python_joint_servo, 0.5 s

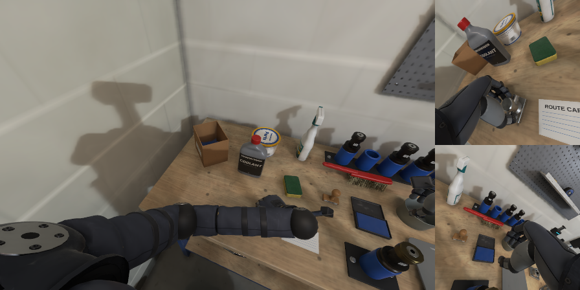R joints 84 79 -91 122 -140 66 -106, 524 -374 262, 16 -5 -99, 94 -31 17, 35, tips 15 22 124, 21 72 125, 4 72 125, -13 73 122, -27 74 109. L joints 36 -2 -71 87 -3 -109 99, 460 -51 60, 0 0 -100, -82 -57 0, 37, tips 15 -18 125, 21 -69 126, 4 -71 125, -12 -70 122, -28 -73 109. Torso joints 878. Camera 126 30 693, 66 27 -70, 37 -93 0
right.servo_j([1.462, 1.375, -1.593, 2.135, -2.439, 1.150, -1.846])
right.gripper.move(0.035)
right.move_thumb(0.015, 0.022, 0.124)
right.move_index(0.021, 0.072, 0.125)
right.move_middle(0.004, 0.072, 0.125)
right.move_ring(-0.013, 0.073, 0.122)
right.move_little(-0.027, 0.074, 0.109)
left.servo_j([0.634, -0.032, -1.245, 1.523, -0.052, -1.907, 1.725])
left.gripper.move(0.037)
left.move_thumb(0.015, -0.018, 0.125)
left.move_index(0.021, -0.069, 0.126)
left.move_middle(0.004, -0.071, 0.125)
left.move_ring(-0.012, -0.070, 0.122)
left.move_little(-0.028, -0.073, 0.109)
torso.move(0.878)

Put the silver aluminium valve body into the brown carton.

right.move_index(0.022, 0.072, 0.126)
right.move_ring(-0.012, 0.072, 0.122)
right.move_little(-0.027, 0.075, 0.109)
left.gripper.move(0.014)
left.move_thumb(0.015, -0.028, 0.124)
left.move_index(0.021, -0.062, 0.125)
left.move_middle(0.004, -0.063, 0.125)
left.move_ring(-0.012, -0.059, 0.122)
left.move_little(-0.028, -0.062, 0.109)
